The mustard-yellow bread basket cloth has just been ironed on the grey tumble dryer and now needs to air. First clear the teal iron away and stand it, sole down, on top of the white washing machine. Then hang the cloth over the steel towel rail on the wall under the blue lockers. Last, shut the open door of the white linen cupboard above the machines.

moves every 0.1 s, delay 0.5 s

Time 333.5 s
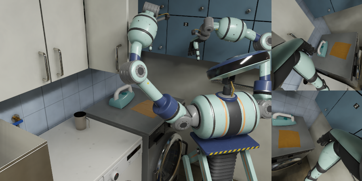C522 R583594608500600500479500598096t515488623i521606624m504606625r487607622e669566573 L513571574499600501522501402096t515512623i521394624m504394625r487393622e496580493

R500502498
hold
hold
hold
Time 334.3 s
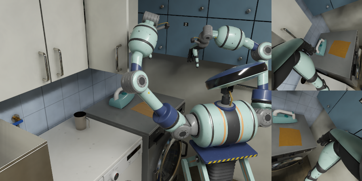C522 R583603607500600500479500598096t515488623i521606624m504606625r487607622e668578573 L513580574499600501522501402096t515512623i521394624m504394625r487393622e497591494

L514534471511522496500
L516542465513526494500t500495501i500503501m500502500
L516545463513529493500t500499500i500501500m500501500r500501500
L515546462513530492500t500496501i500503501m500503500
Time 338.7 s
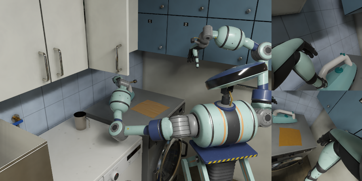C522 R583603607500600500479500598096t515488623i521606624m504606625r487607622e668578573 L471662665498578562548555432077t515499624i521407625m504407625r488406621e475682544

L519511530502482513500t500499500m500501500r500502500
L518508524502480511500t500498500i500501500
L515505516502480509500t500494500i500504500m500502500
L511502508502485506500t499500500i500502500m500502500
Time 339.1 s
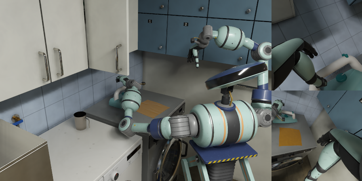C522 R583603607500600500479500598096t515488623i521606624m504606625r487607622e668578573 L474668682469573560549567444073t515496624i521409625m504408625r488408621e488686562

L507501503501490503500t500501500m500502500
Lt500503500
hold
hold
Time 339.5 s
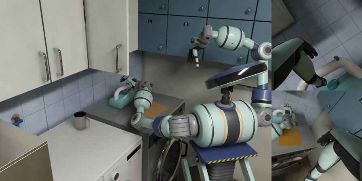C522 R583603608500600500479500598096t515488623i521606624m504606625r487607622e668578573 L480672694443565550551576459070t515495624i521410625m504409625r488410621e505687578

L501499498500500501500
hold
hold
hold
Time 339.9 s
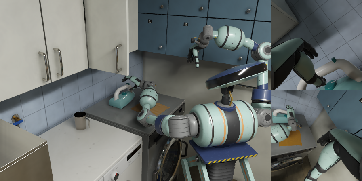C522 R583603607500600500479500598096t515488623i521606624m504606625r487607622e668578573 L482673696434562543552579466068t515494624i521412625m504411625r488410621e515684585

hold
L500498496
hold
L500498496
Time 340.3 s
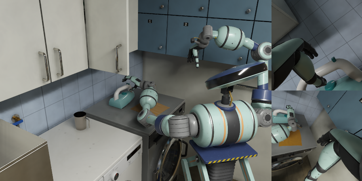C522 R583603607500600500479500598096t515488623i521606624m504606625r487607622e668578573 L482673696434561543551579466068t515495624i521412625m504411625r488410621e515684585

hold
hold
hold
Le505491506
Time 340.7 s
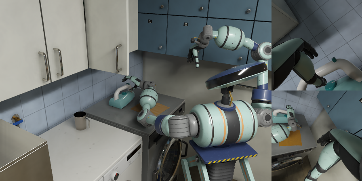C522 R583603607500600500479500598096t515488623i521606624m504606625r487607622e668578573 L482673696434561543551579466068t515495624i521412625m504411625r488410621e515684585

Le501486506
L500498497e498482505
Le498481505
Le499480506
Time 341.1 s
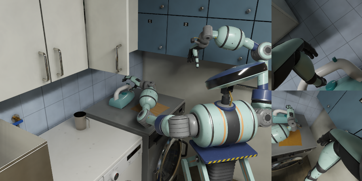C522 R583603607500600500479500598096t515488623i521606624m504606625r487607622e668578573 L482672696434561543551579466068t515495624i521412625m504411625r488410621e515684585

Le501481507
Le502481507
Le503481507
Le504481507
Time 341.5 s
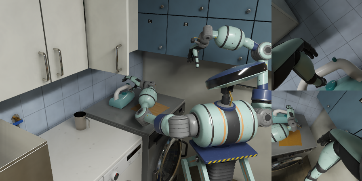C522 R583603607500600500479500598096t515488623i521606624m504606625r487607622e668578573 L482672696434561543551579466068t515495624i521412625m504411625r488410621e512681585

Le506483507
Le508485508
hold
hold
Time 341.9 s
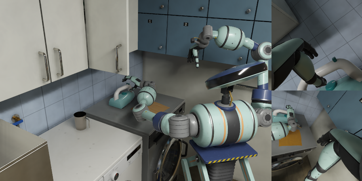C522 R583603607500600500479500598096t515488623i521606624m504606625r487607622e668578573 L482673696433561543551579467068t515495624i521412625m504411625r488410621e507674584

hold
L497502500m500501500r500501500
L492504502t500496500i500504500m500504500r500505500
L488506502i500505500m500505500
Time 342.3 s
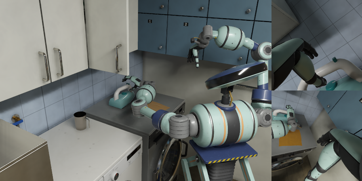C522 R583603607500600500479500598096t515488623i521606624m504606625r487607622e668578573 L482672696434561543551579467068t515495624i521412625m504411625r488410621e505666584

L487507503t500496500m500505500r500505500
L488506502t500496500i500505500m500505500r500505500
L490505501t500496500i500505500m500505500r500505500
L493504500t500496500i500505500m500505500r500505500
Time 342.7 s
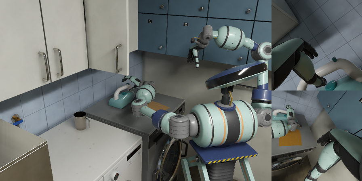C522 R583603607500600500479500598096t515488623i521606624m504606625r487607622e668578573 L480673696434562543552579466068t515495624i521412625m504411625r488411621e505665584

L496503499t500496500i500505500m500505500r500505500
L497502499t500496500i500505500m500505500r500505500
L497502499501499500500t500496500i500505500m500505500r500505500
L497502500t500496500i500505500m500505500r500505500
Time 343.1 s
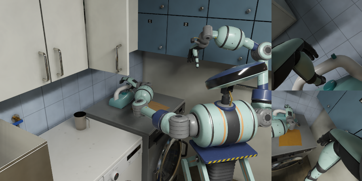C522 R583603607500600500479500598096t515488623i521606624m504606625r487607622e668578573 L475676698434562543552579466057t515490625i521418625m504418625r488417621e506666585

L497502500500500500500t500496500i500505500m500505500r500505500
L495503500t500495500i500505500m500505500r500505500
L495504499t500495500i500505500m500505500r499505500
L497503498t500495500i500505500m500505500r499505500
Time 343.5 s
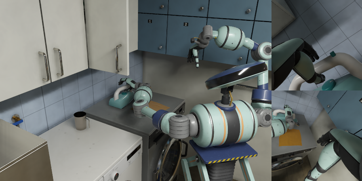C522 R583603607500600500479500598096t515488623i521606624m504606625r487607622e668578573 L473678699434562543552579467046t515485625i521425625m504424625r488424621e507667585

Lt500495500i500505500m500505500r500505500
Lt500495500i501505500m500505500r500505500
Lt500499500i501506500m500505500r500505500
Lt500501500i500506500m500505500r500505500
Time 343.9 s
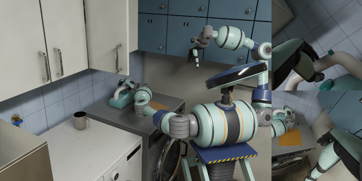C522 R583603607500600500479500598096t515488623i521606624m504606625r487607622e668578573 L470680701434562542552579467035t515480625i521431625m504430625r488430621e509667586

Li500506500m500505500r500505500
Li500506500m500505500r500505500
Li500506500m500505500r500505500
Li500506500m500505500r500505500
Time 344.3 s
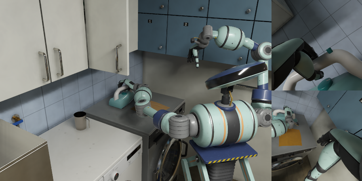C522 R583603607500600500479500598096t515488623i521606624m504606625r487607622e668578573 L470681702434562542552579467024t515476625i521437626m504437625r487436621e510667587

Lm500505500r500505500
Lt500493499i500503499m500501500r500506500
Lt501483496i499508496m500502498r500506500
Lt502471491i498514493m500505496
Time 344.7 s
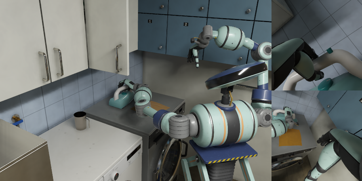C522 R583603607500600500479500598096t515488623i521606624m504606625r487607622e668578573 L470681702433561542552579467019t515478625i521444626m504443625r487442622e510667587

Lt504466488i498516492m500507496
Lt503470489
L501494495t503473490i500516492m500502499
Li498516492r501505498
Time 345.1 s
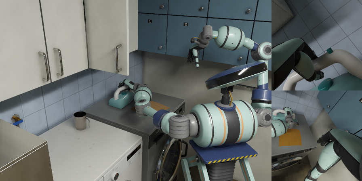C522 R583603607500600500479500598096t515488623i521606624m504606625r487607622e668578573 L470681702434561542552579467014t515477625i521449626m504447625r487449622e510667587

hold
Lr501504498
Lr501502499
hold
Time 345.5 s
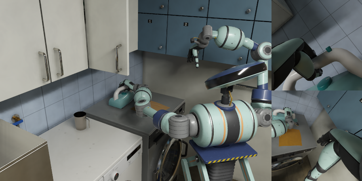C522 R583603608500600500479500598096t515488623i521606624m504606625r487607622e668578573 L470681702433561542552579467002t515469623i522451624m504453621r487451622e510668587

L503493494
L504486494r501503498
L505478493e511488507
L506465490
L507455485
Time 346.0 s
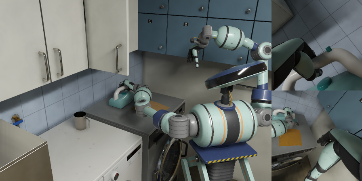C522 R583603608500600500479500598096t515488623i521606624m504606625r487607622e668578573 L469681702433561543551579467003t515470623i520451624m504453621r488453621e510668587

L507450476500502499500
L505453466
L501462456499503499500
L499471450499504499500e466496471
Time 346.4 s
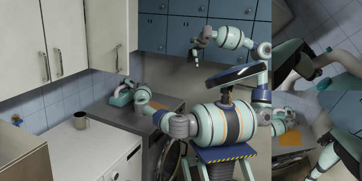C522 R583603608500600499479500598096t515488623i521606624m504606625r487607622e668578573 L470677701433561543551579467003t515470623i520451624m504453621r488453621e509666587

L496475443499504499500e464495464
L495475436500504499500e464495458
L494475430500505499500e465495452
L493478429499505499500e469497448
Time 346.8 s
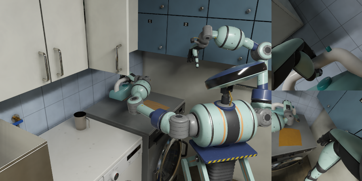C522 R583603608500600499479500598096t515488623i521606624m504606625r487607622e668578573 L472660692434561544551579466003t515470623i520451624m504453621r488453621e499660580

L489480429499505499500e473497445
L486484430499505499500e477496441
L483488431500505499500e482496436
L481491432500505499500i499515493r500503498e488496432
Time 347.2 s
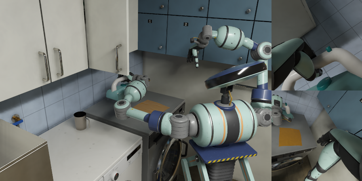C522 R583603608500600499479501598096t515488623i521606624m504606625r487607622e668577573 L470651668437561549549579463003t515470623i520451624m504453621r488453621e481657562

L478494432499505499500
L476497434499505499500
L474499435500505500500
L473501438500505500500i497514494
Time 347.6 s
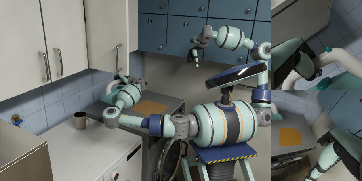C522 R583603608500600499479500598096t515488623i521606624m504606625r487607622e668578573 L466645640441561553546579459003t515470623i520451624m504453621r488453621e468656535

L471503438499505499500e524498434
L471504439499505499500e529500441
L471504439500505499500e533498446
L472506440499505500500e533495457
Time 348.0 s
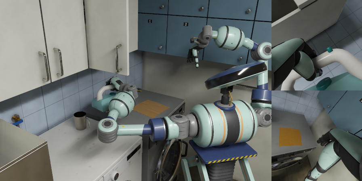C522 R583603608500600500479500598096t515488623i521606624m504606625r487607622e668578573 L456644613446561557542579456003t515470623i522451624m504453621r488453620e465653499

L472505441499505500500e532493464
L475507445500505500500e527489475
L477514450500504499500t504473491i494514493e522491481
L482519458499504499500e514495489
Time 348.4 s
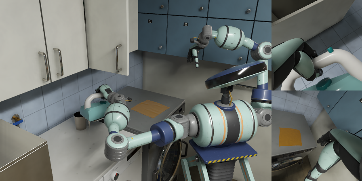C522 R583603608500600500479500598096t515488623i521606624m504606625r487607622e668577573 L444648588450561561539579453003t515470623i525450625m504453621r488452621e478652465

Re495505509 L487524468499503500500e505503496
L492527479e498513501
L497528489499501500500t504471490e494517504
L500526495
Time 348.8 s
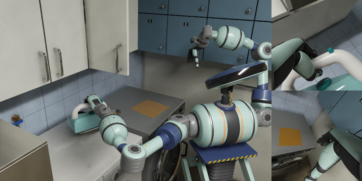C522 R583603607500600500479500598096t515488623i521606624m504606625r487607622e668578573 L432653564454561565536579451003t515470623i525451625m504453621r487452621e495652445

L502525497
L503525498
L503523498i493514493r501505497
L502518498
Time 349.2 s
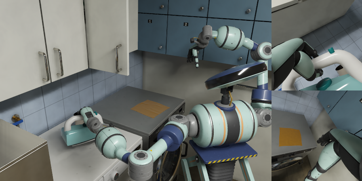C522 R582603607500600500479500598096t515488623i521606624m504606625r487607622e668578573 L427665552456561566534579450003t516471623i527452624m504453621r487452621e503655440

L502513498
L502509498
L501508498t504475491i499518491r501503499
Lt503478492
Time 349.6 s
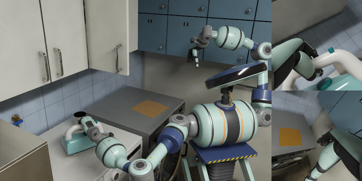C522 R583603608500600500479500598096t515488623i521606624m504606625r487607622e668578573 L427678552457561566534579449003t516471623i526452624m504453621r487452621e504666440

hold
hold
hold
L500506499t501490497i500510496r500502499
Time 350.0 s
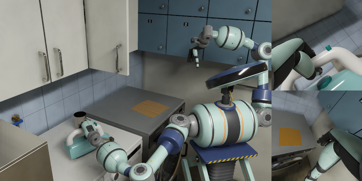C522 R583603607499600500479500598096t515488623i521606624m504606625r487607622e668578573 L427683552456561567533580449000t516466622i520447625m504453621r488453620e504672440

L500504498t500501500i500500501r500500501
L501502497i500499500m500499500r500499500
L501499497t500501500
L501497496i499502498m500498500r500499499
L502495496t500501500i500501499m500498500
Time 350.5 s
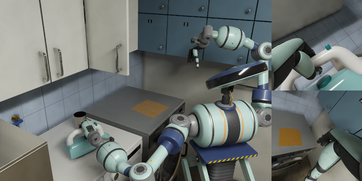C522 R583603607499600500479500598096t515488623i521606624m504606625r487607622e668578573 L427683552457561566533579449000t517465622i520447625m504453621r488453620e504671440

L502495495t500504500i500496500m500494501r500495500
L502495496t499510501i500487500m500483502r500485501
L502495497t499514501i500484500m500477502r500481501
Lt499518501i500485500m500482502r501483500
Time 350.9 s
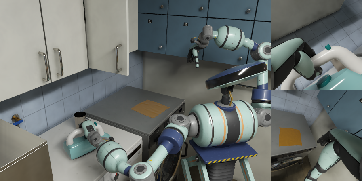C522 R583603608500600500479500598096t515488623i521606624m504606625r487607622e668578573 L427683552457562566534579448003t516467622i521444626m504453621r488451621e504671440

L500499498t499512501i501490501m500487502r500486500
Lt500503500i501495500m500495501r500492500
Lt500497500
Lt500495500
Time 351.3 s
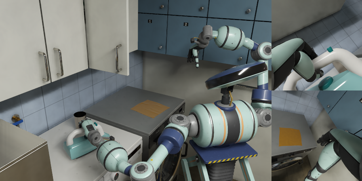C522 R583603607500600500479500598096t515488623i521606624m504606625r487607622e668578573 L428681551457561566534579449022t516476623i520437625m504441623r487441621e505669440

Lt500496500
Lt500497500
L500500499t500498500
hold
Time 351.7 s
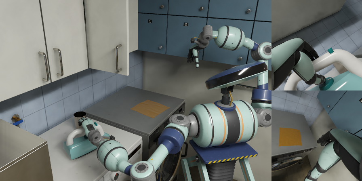C522 R583603607500600500479500598096t515488623i521606624m504606625r487607622e668578573 L428681551457562566534579449047t515487624i521425625m504425625r488424622e505668439

L500500499
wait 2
R499506502495503501500 L504494493
R496515507489507502500t500502501i500499501m500498500r500498500 L508488487
R493527514480512504500t500504501i500498501m500499500 L513482482
R491535518474516506500t500510503i500495502m500497501r500497500 L517478484500501499500
R490538520471519508500t500501500i500498501m500498500e485525538 L525476501501504495500
R491537518472520508500t500505501i500496501m500499500r500497500 L532476523502507491500i500499500m500499500
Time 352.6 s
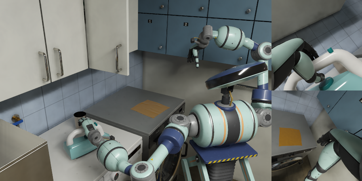C522 R583603607500600500479500598096t515488623i521606624m504606625r487607622e668578573 L428681551457562566534579449043t515483624i521425625m504425625r488424622e505669439

R491539518470522510500t500509502i500494501m500498500 L537478539501509488500
R492542519468525512500t500501500i500500499m500498500r500498500 L538481546501509487500
R494539518470525512500t500497499i500501499m500500499r500498500 L538487551500509487500
R496533514474522510500t500501500i500500501m500499500r500496500 L538492552500509488500r500499500
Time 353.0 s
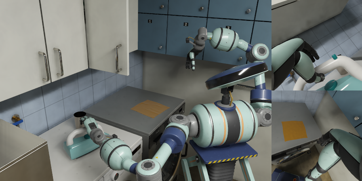C522 R580613612492596474494525597096t515492624i521603625m504605625r488604622e664583583 L433674545457562566534579448043t515483624i521425625m504425625r488424622e512661435

R497528509476519509500t500497499i500499500m500499500r500499500e508532525 L538497551499508489500e452495540
R498526507477518508500t500502499i500496500m500495500r500497500 L538500550498506489500e450498546
R500524507477518507500t500500499i500498499m500495500 L538504551497505490500e448506554
R501525507474518507500t500503500i500497500m500495500r500496500 L539507552496505490500t500501500i500499500m500499500e449510562
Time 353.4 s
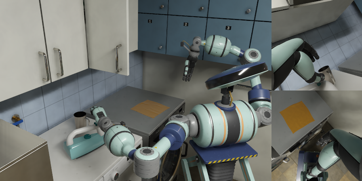C522 R575630619465574442516566574085t515500626i521597626m504602626r488601622e664594597 L448665560475566571540573445044t515483624i521424625m504424625r488424622e507648438

R501529508468520508500t500503500i500499500m500499500r500497500 L538510551494504492500e452513568
R501533507463521508500t500511501i500495501m500497500r500496500 L539512550494503492500
R502529505465519507500t500500499i500500499m500499500r500499500 L540512550493503493500
R502524503469516506500t500501500i500497500m500495500r500497500 L541515549492502494500r500499500
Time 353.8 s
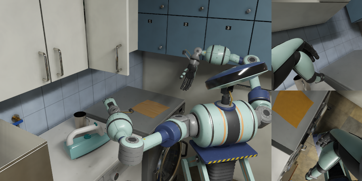C522 R572642624438543434523590538087t515497625i521597626m504600625r488599622e671606606 L464664583495570571546565439044t515483624i521424625m504424625r488423622e491644450

R502520502471513505500t500504500m500498500r500498500 L542516548491500496500
R502521502470512504500t500501500i500499500m500499500r500499500e505538508 L543516547490499497500t500501500m500499500
R503526503464513504500t500501500i500498500m500497500r500498500e506546507 L545516547489498497500
R505529504458514505500t500503500m500498500r500497500e508555505 L547516546488497498500i500499500r500499500
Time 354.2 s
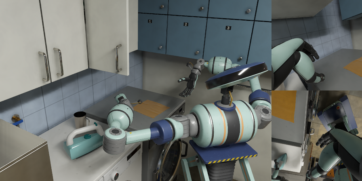C522 R571653628417507445517598487079t515502625i521594626m504596625r488594622e680622614 L481668605509575565550553432046t515483624i521423625m504423625r488423622e474648473

R506527504460512505500t500513500i500493500m500495500e506551502 L549516544487495500500e522511599
R505524503464510505500t500501500i500498500m500498500r500498500e503545500 L552515542485494501500t500501500
R506525504461509505500t500500499r500498500e503546497 L554514540483492501500
R507529505456508506500t500496500i500499500m500497500r500497500e502551494 L554515537480490502500t500501500i500499500m500499500r500499500
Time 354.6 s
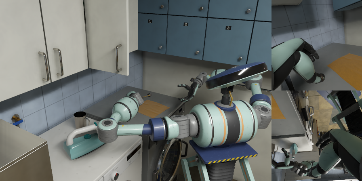C522 R571662630408480467502582443072t515505625i521591626m504593625r488592622e687638617 L499675626516582555553540425046t515484624i521423625m504423625r488422621e465656507

R508528505459506506500e500546493 L553519533477488501500
R508525505465505505500t500501500i500500499m500499500 L549524527476487500500
R508526505463504506500t500501500i500498500m500498500r500498500 L533530516482489499500
R509532506456504508500t500504500r500498500 L517532507490493499500
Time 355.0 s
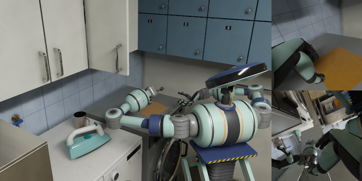C522 R573673634407464501484537409061t515512625i521586626m504589625r488589622e693657617 L519683645514591538559523422047t515484624i521422625m504422625r488421621e471661546

R510531505458503508500t500501500m500499500r500499500e497536488 L504529501496497499500
R510527505463501507500t500502500i500499500m500499500r500497500 L501522499
R511528507462500508500t500509500i500494500m500497500 L500510499
R513533508456499510500t500502500i500498500
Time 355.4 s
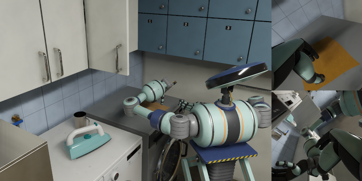C522 R576685638411468532474479406063t515508625i521586625m504586625r488586622e696675614 L540692659510599508571499430049t515485624i521421625m504421625r488421621e495659578

R513534506458499510500t500503500i500498500m500498500e497523488 L501499498
R512527505465499509500t500497500m500498500r500499500
R508519504475499507500
R505513503483499504500
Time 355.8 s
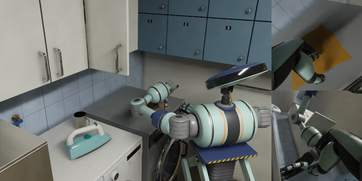C522 R580699641415484550476427436059t515511625i521584626m504585625r488585622e698690608 L544704661511599499576491435049t515485624i521421625m504421625r488420621e503664583

R503505501492500502500 L500499499
R501501499
R500499498500500500500
hold
